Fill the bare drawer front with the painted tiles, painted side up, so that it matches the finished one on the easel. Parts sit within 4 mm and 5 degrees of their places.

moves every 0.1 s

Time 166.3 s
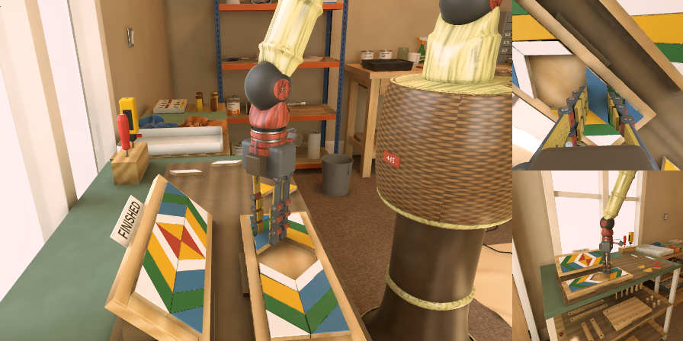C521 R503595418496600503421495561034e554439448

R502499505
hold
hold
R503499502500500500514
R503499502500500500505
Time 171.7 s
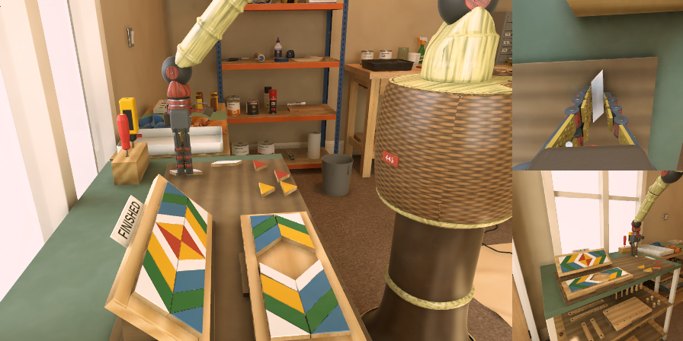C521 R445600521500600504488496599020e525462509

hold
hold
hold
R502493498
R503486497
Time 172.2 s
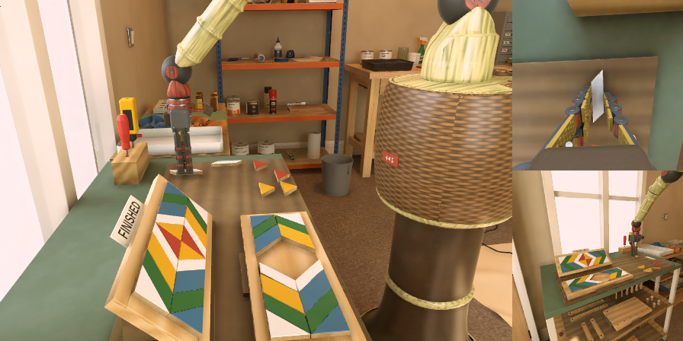C521 R445599520499600504488496599020e525462509

R509475491501502500500
R518470484501504500500
R528474471500507500500
R536484461500508499500
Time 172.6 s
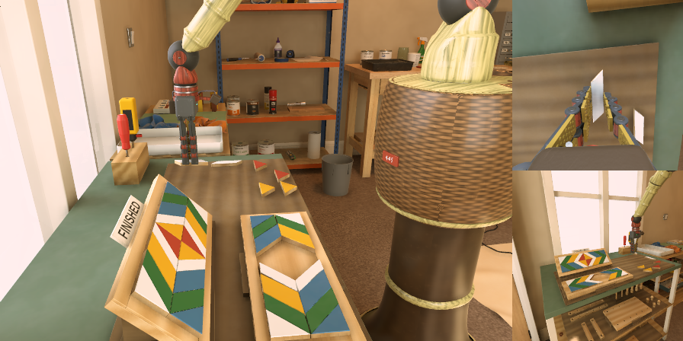C521 R453589513499600505494495600020e530450505

R540494455500509499500
R539497453500509499500
R539497454499510499500
R538497454499510499500
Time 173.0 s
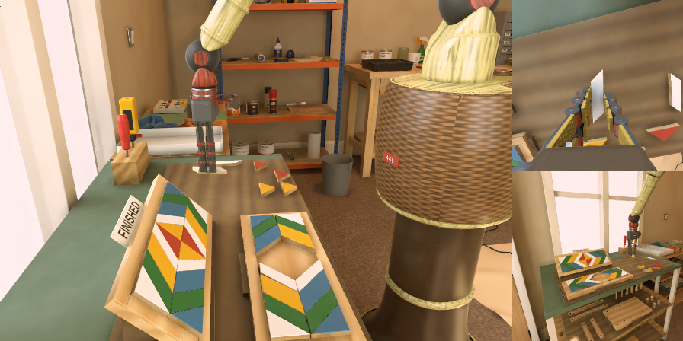C521 R469589494500600505508495600020e536441494

R536499454499509500500
R533501453500509500500
R533501453500509499500
R533498453499509499500
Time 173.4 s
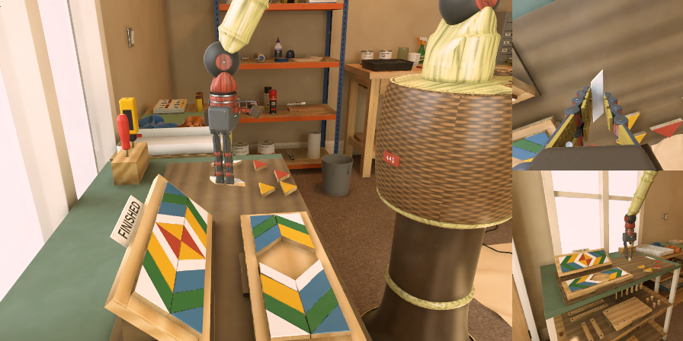C521 R483589476501600506520494598020e542436483

R535499453499509500500
R534499453499510500500
R535500452499510499500
R533500452499509499500
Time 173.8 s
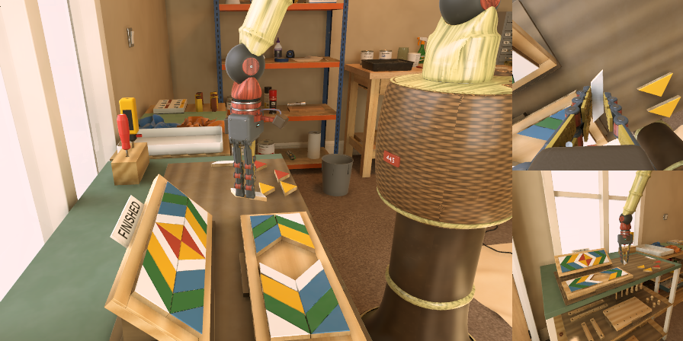C521 R498590456501600505533495594020e548433471

R532498452499509500500
R531496452499509500500
R529496451499509500500
R527497450499509499500
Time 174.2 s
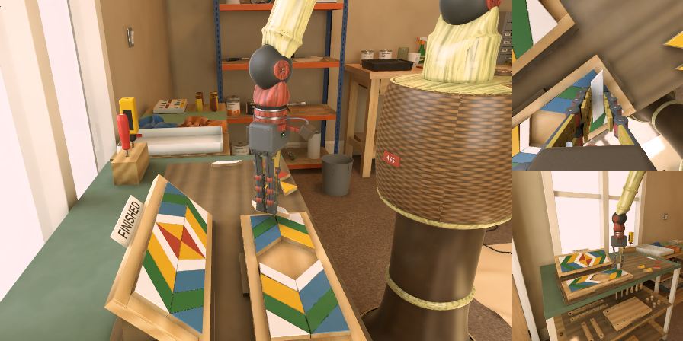C521 R510589436501600505545495589020e555431459

R527498450499510499500
R527499452499510500500
R525501458499509500500
R520502465499509500500
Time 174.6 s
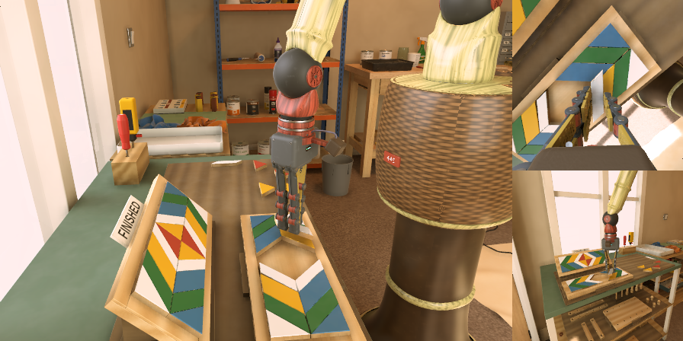C521 R521590417502600505556495582020e562432447

R512503476499507499500
R506504486499505499500
R502503495
R500500499
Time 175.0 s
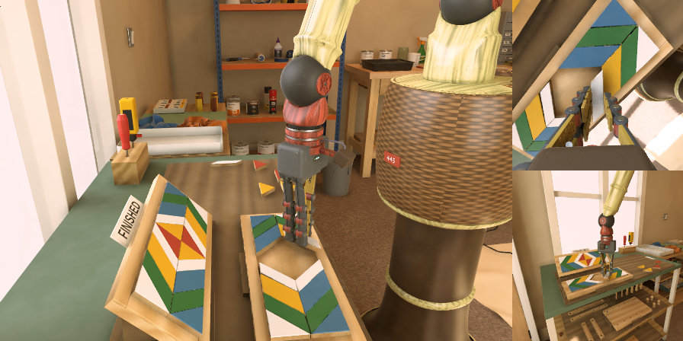C521 R524592411503600504561495579020e563434443

hold
hold
hold
hold
hold
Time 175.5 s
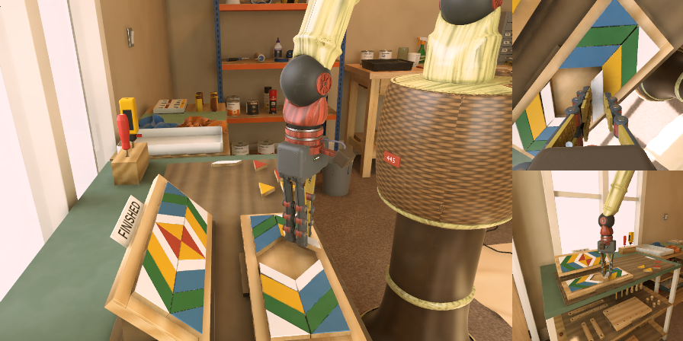C521 R524591411503600504561495579020e563434443

R500499503
hold
hold
hold
R500498501
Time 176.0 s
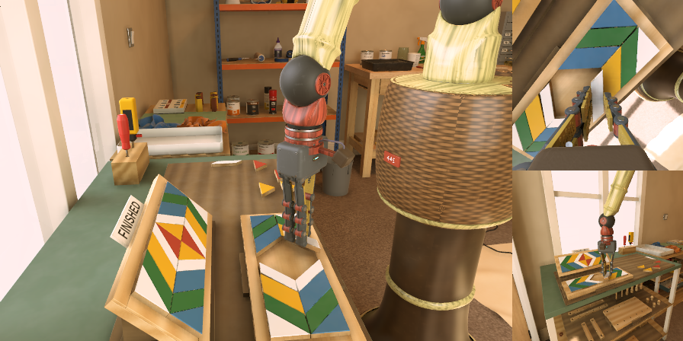C521 R523592412503600504561495579020e563434443

R500500501
R499503501
R500504501
R500504501
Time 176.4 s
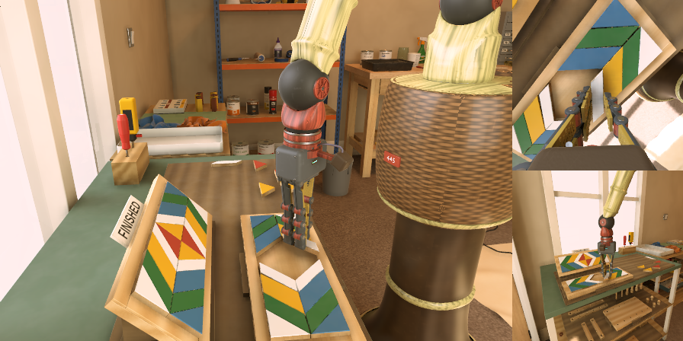C521 R523593412503600504561495579020e562435443

R500503501
R500503501
R500501502
R500500503
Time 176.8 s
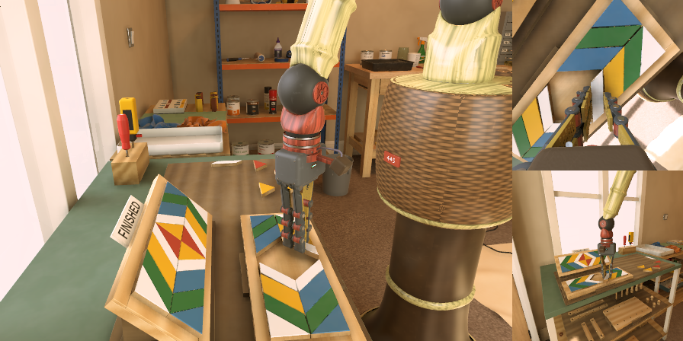C521 R523595412503600504561495579020e561437442

R500499503
hold
hold
R501499502500500501515
R501499502500500501505
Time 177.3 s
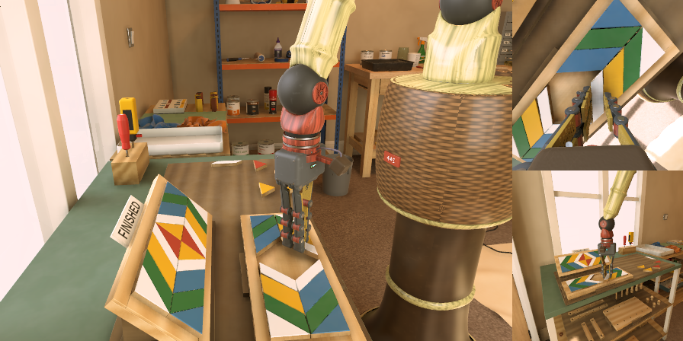C521 R523595412503600504561495579020e561437442

hold
R500498501
hold
R500495503
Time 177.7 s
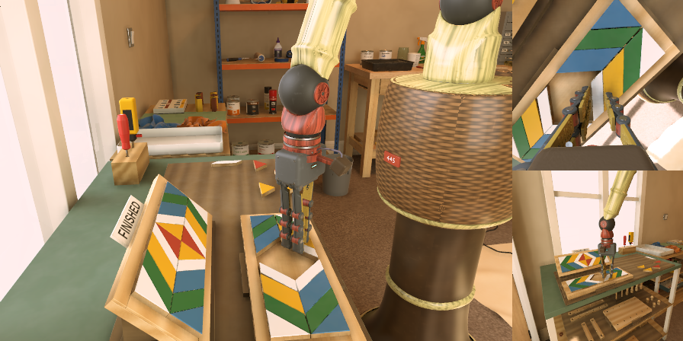C521 R522595412502600504561495579025e561437442

R499490505
R496487515499499500500
R492487527499497500504
R487491542500495500500
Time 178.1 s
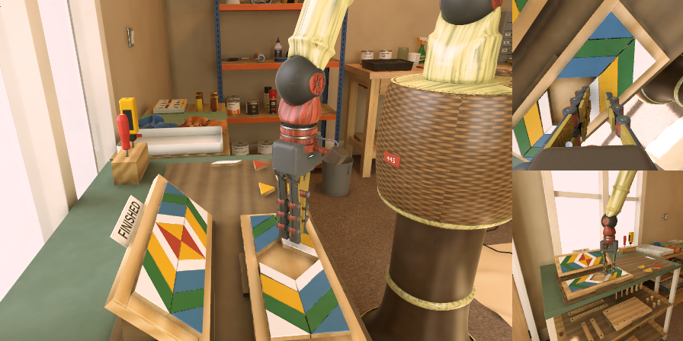C521 R521592418502600503560496580025e561433447

R483495550500493500500
R481499554500491500500
R480500553501491500500
R480499552501491500500
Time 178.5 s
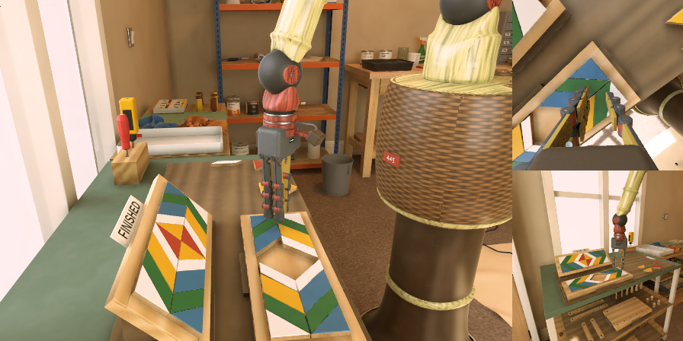C521 R513591438502600503551496586029e556431459

R482498553501490500500
R482499555501490500500
R482499557501490501500
R481499558501491501500
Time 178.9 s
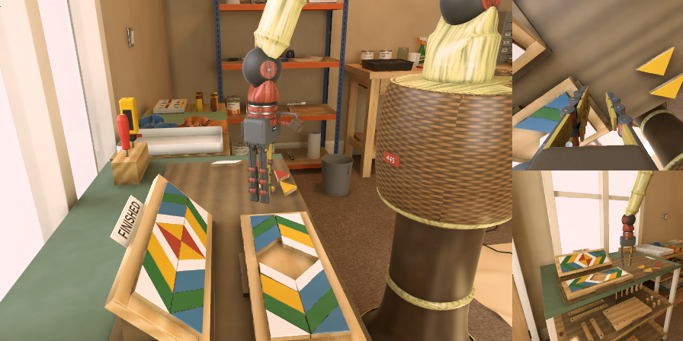C521 R504591460502600504538496592029e550431472

R480497558500491500500
R480497558501491500500
R479497559501490500500
R480498558501490501500
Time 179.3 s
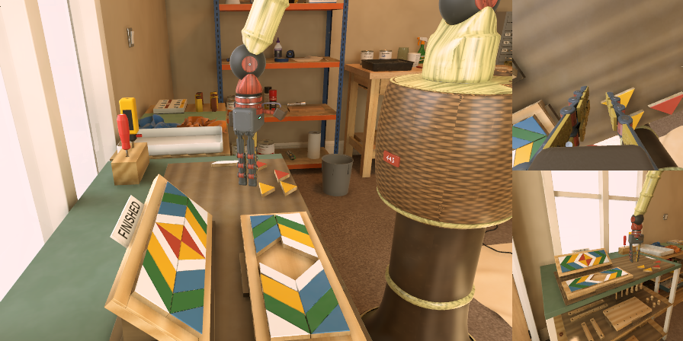C521 R495591483502600504526496596029e546432486

R480499556501491501500
R482500555501491500500
R481499555501491500500
R483498554501491500500
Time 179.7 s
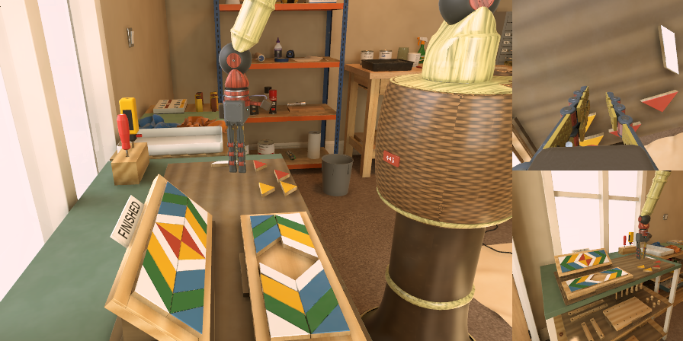C521 R486591505501600503513496599029e542435500

R484498552501490501500
R486498552501490501500
R487500553501491501500
R487503549501491500500
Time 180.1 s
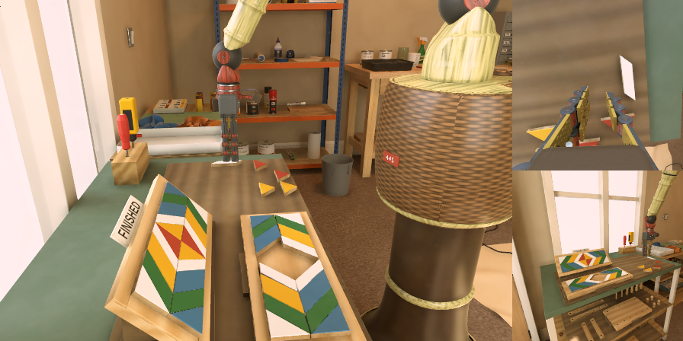C521 R479591527500600503500497600029e540438513

R487508542501491500500
R489510529501492501500
R494510516501494501500
R499506505
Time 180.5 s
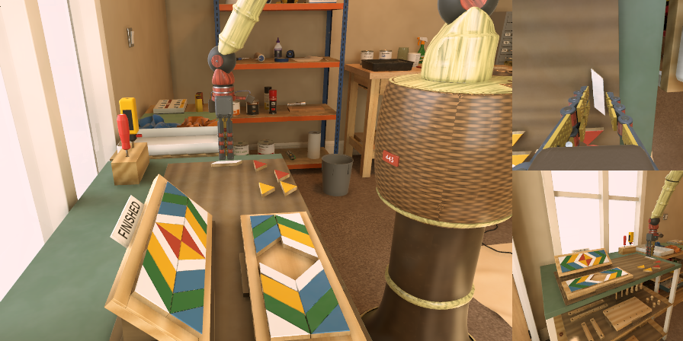C521 R474596540500600503489497599029e538444521

R500501500
R501499499
hold
hold
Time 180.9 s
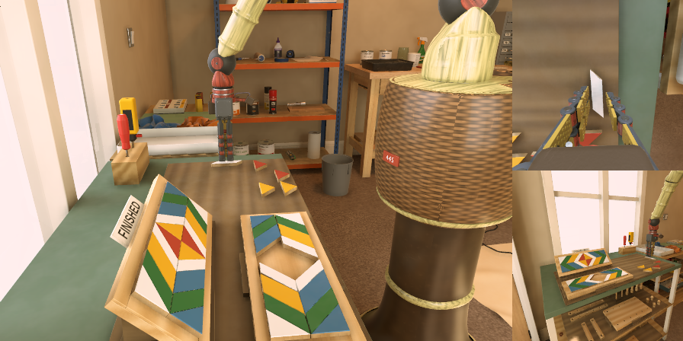C521 R474596540499600504488496599029e537445521

hold
hold
R502498498
hold
R502497498
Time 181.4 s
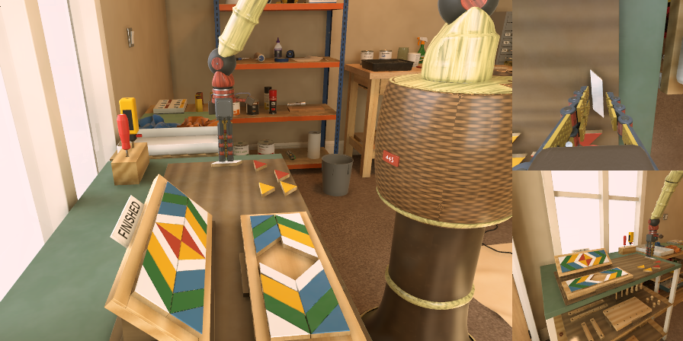C521 R474596540499600504488496599029e537445520

hold
hold
hold
R502502500
R502506500
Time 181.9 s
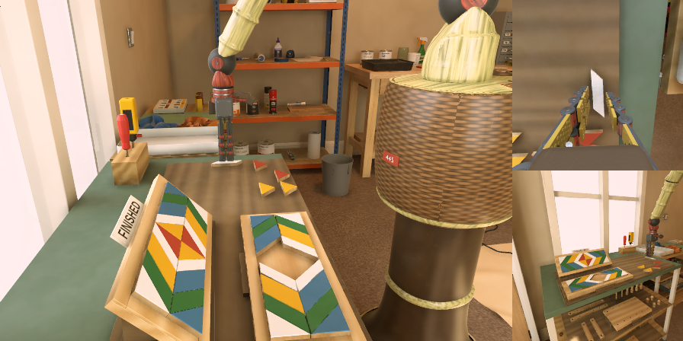C521 R474597540499600504488496599029e537445520

R502508500
R501506500
R501504500
R502501500
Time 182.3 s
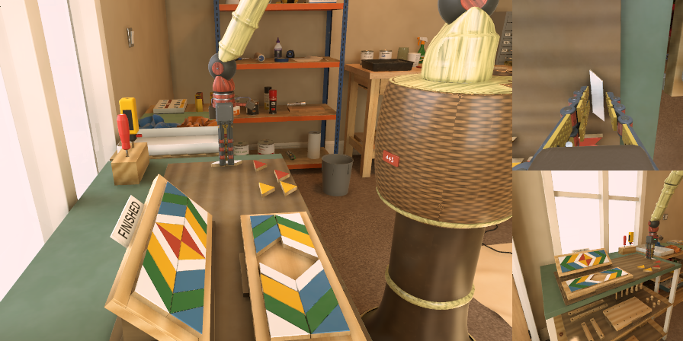C521 R474600540500600504488496599029e536448521

R502500500
hold
hold
R501498499500500500483
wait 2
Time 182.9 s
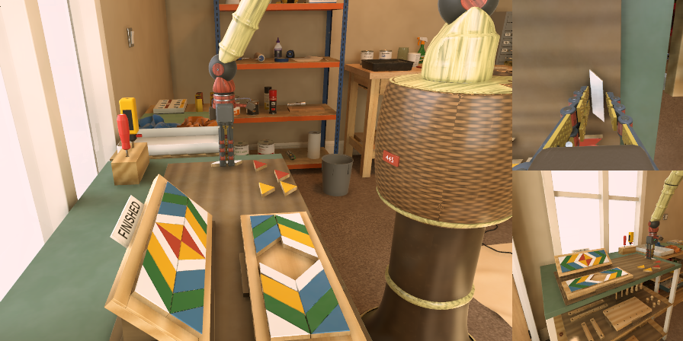C521 R474601540500600504488496599029e536448521

hold
hold
hold
hold
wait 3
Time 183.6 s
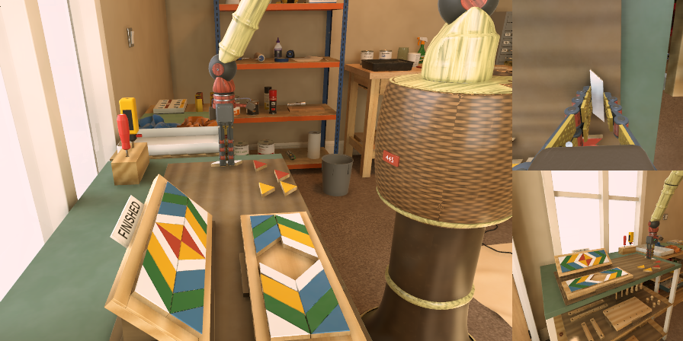C521 R474601540500600504488496599021e536448521

hold
hold
hold
hold
R502492499
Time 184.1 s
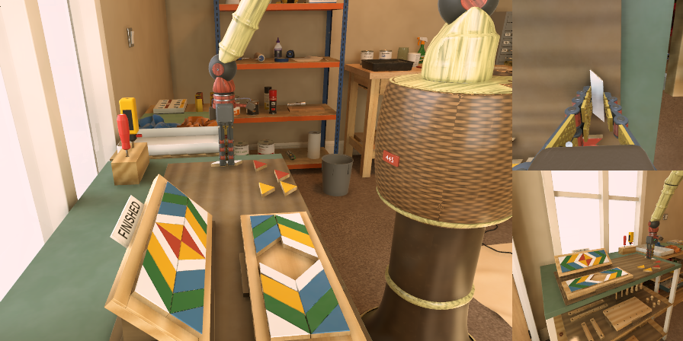C521 R474600540500600504488496599020e536448521

R502485497500499500500
R503475488501498500500
R506471476500496500500
R509477460500493500500
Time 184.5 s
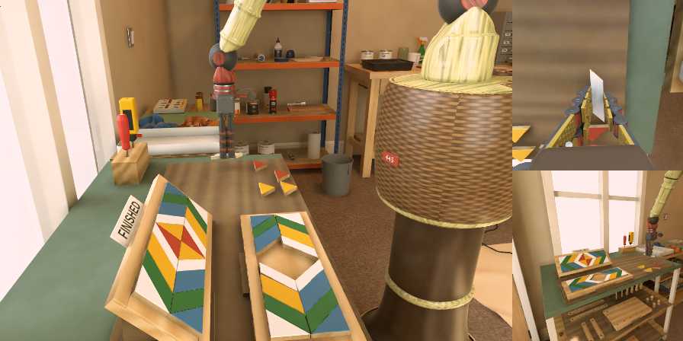C521 R476591534499600505484495599020e539441517

R512487449500491500500
R514497442500491499500
R514499440500491500500
R515499441499490500500
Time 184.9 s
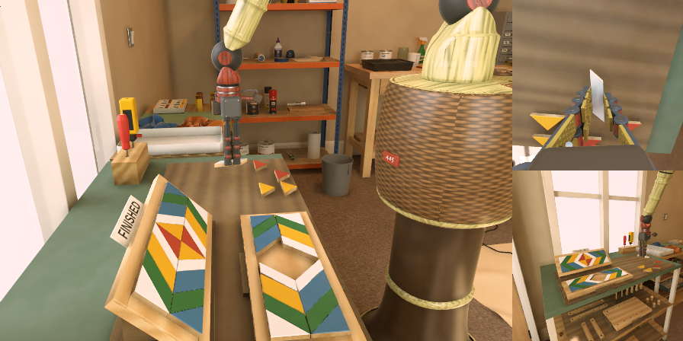C521 R480590510499600505472494596020e541436504

R515497443499490500500
R515497445499490500500
R516499446499490500500
R515499446499490500500
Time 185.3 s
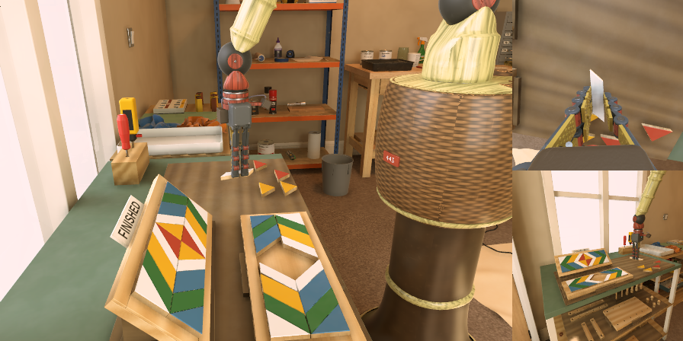C521 R486590488497600505458495591020e543433491

R514499445499491500500
R512499444499491500500
R511499444499490499500
R511499445499490499500
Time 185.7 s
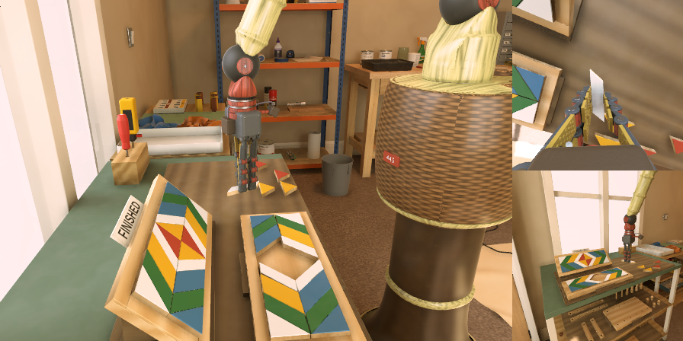C521 R490590465498600505447495584020e546433478

R512498445499490500500
R513497445499491500500
R514497444499491500500
R514498444499490500500
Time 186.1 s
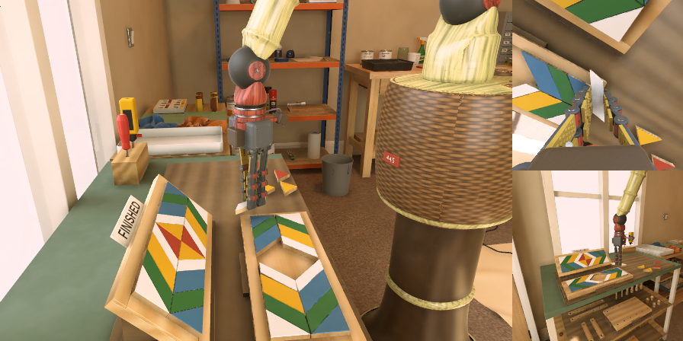C521 R495590442497600504436495577020e550434464

R513499444499490500500
R513498444499490500500
R514497445499490500500
R515498451499490500500
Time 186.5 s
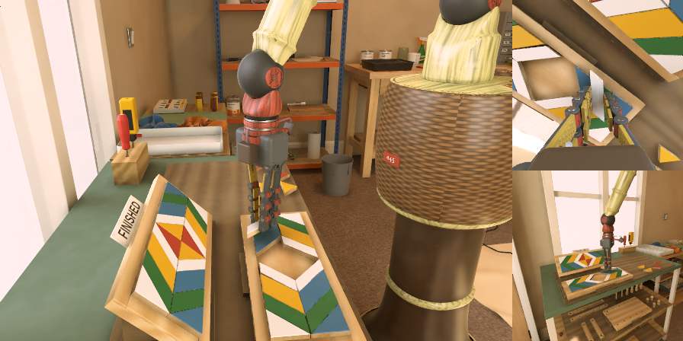C521 R500590419496600504426494567020e554436451

R513499459499491500500
R509503473499493499500
R504504485499496500500
R501502495499498500500
